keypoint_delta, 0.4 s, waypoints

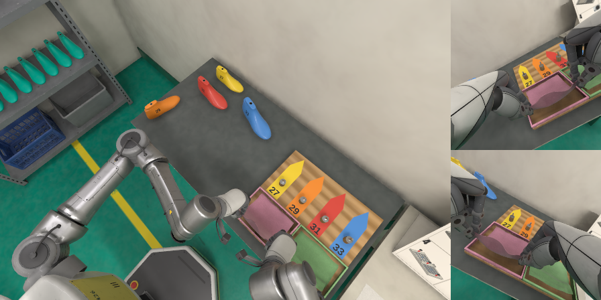R 87 835 39, -16 98 9, 71 5 70, 0, tips 17 43 136, 19 56 136, 7 49 68, -11 47 60. L -7 835 133, 9 98 -16, -71 -5 -70, 0, tips 17 -43 135, 18 -56 136, 7 -48 68, -11 -47 60. Base. Camera 978, -7 91 40, 100 7 0

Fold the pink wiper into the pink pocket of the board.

R494499496t503526490i503477490m500500500r500500500 L494500496t503475490i504522490m500500500r500500500 B500500500
